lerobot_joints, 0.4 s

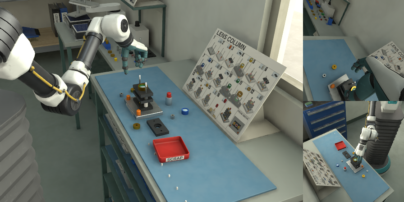R joints 33 1 89 -10 -86 16, 589 -270 1038, 0 1 -100, 95 -31 0, 60, tips 15 9 124, 24 84 125, 6 84 125, -10 40 66, -22 39 59. Torso joints 459. Base. Camera -526 -709 1593, 82 27 -51, 31 -95 1
{"j1.pos": 33.0, "j2.pos": 1.2, "j3.pos": 88.8, "j4.pos": -9.5, "j5.pos": -86.0, "j6.pos": 15.6, "grip.pos": 63, "thumb_x.pos": 14.8, "thumb_y.pos": 9.3, "thumb_z.pos": 124.3, "index_x.pos": 24.2, "index_y.pos": 84.2, "index_z.pos": 125.4, "middle_x.pos": 5.9, "middle_y.pos": 84.4, "middle_z.pos": 125.3, "ring_x.pos": -9.5, "ring_y.pos": 39.9, "ring_z.pos": 65.8, "little_x.pos": -21.5, "little_y.pos": 39.5, "little_z.pos": 59.4, "t1.pos": 459.1, "forward.pos": 0.0, "left.pos": 0.0, "turn_left.pos": 0.0}

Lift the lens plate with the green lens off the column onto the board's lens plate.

{"j1.pos": 33.4, "j2.pos": 1.1, "j3.pos": 87.9, "j4.pos": -19.5, "j5.pos": -89.7, "j6.pos": 30.4, "grip.pos": 62, "thumb_x.pos": 14.9, "thumb_y.pos": 9.5, "thumb_z.pos": 124.1, "index_x.pos": 24.1, "index_y.pos": 84.4, "index_z.pos": 125.4, "middle_x.pos": 5.9, "middle_y.pos": 84.5, "middle_z.pos": 125.3, "ring_x.pos": -9.6, "ring_y.pos": 39.9, "ring_z.pos": 65.8, "little_x.pos": -21.4, "little_y.pos": 39.4, "little_z.pos": 58.9, "t1.pos": 459.1, "forward.pos": 0.0, "left.pos": -0.1, "turn_left.pos": 0.0}
